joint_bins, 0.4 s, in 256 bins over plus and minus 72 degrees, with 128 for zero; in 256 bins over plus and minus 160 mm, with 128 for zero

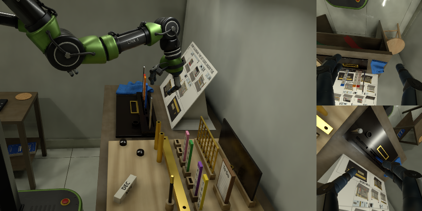R joints -22 27 77 -12 -87 -116, 595 25 989, -18 36 -92, -73 57 37, 62, tips 0 -38 145, 12 38 147, -12 44 146. L joints 5 -55 135 -46 -58 -67, 232 295 959, 48 0 -88, 0 100 -1, 126, tips 0 72 146, 12 -71 147, -12 -71 147. Torso joints 755. Base. Camera 413 -915 1423, 16 86 -48, 99 -14 7

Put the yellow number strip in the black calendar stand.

149 125 135 132 129 105 120 128 128 128 128 128 128 128 125 128 128 128 128 128 128 128 254 128 128 128 128 128 128 128 128 128 128 128 128 128
